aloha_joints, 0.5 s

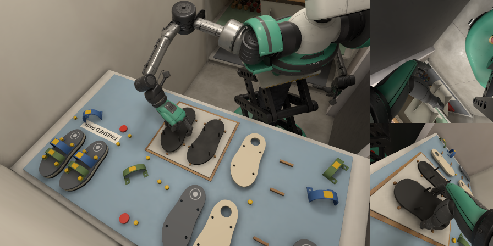R joints 91 141 -87 109 135 -72 -92, 208 -557 877, 9 -9 -99, 67 75 -1, 81, tips 15 -4 124, 24 91 125, 6 92 125, -10 43 56, -22 42 51. L joints -52 15 0 137 -6 -102 59, 12 275 603, -77 -19 -61, -26 -78 57, 96, tips 15 12 123, 21 -106 124, 4 -106 125, -13 -107 122, -28 -104 102. Torso joints 159. Base. Camera 705 -572 1596, -58 5 -81, 23 97 -10
[-0.914, 0.264, 0.001, 2.397, -0.111, -1.785, 1.029, 1.00, 0.015, 0.012, 0.123, 0.021, -0.106, 0.124, 0.004, -0.106, 0.125, -0.013, -0.107, 0.122, -0.028, -0.104, 0.102, 1.582, 2.462, -1.519, 1.898, 2.357, -1.262, -1.604, 0.85, 0.015, -0.004, 0.124, 0.024, 0.091, 0.125, 0.006, 0.092, 0.125, -0.010, 0.043, 0.056, -0.022, 0.042, 0.051, 0.159, 0.000, 0.000, 0.000]

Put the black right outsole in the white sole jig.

[-0.914, 0.264, 0.001, 2.397, -0.111, -1.785, 1.029, 1.00, 0.015, 0.012, 0.123, 0.021, -0.106, 0.124, 0.004, -0.106, 0.125, -0.013, -0.107, 0.122, -0.028, -0.104, 0.102, 1.581, 2.462, -1.519, 1.898, 2.357, -1.262, -1.604, 0.98, 0.015, -0.009, 0.124, 0.024, 0.100, 0.126, 0.007, 0.103, 0.125, -0.010, 0.041, 0.060, -0.022, 0.041, 0.054, 0.159, 0.000, 0.000, 0.000]
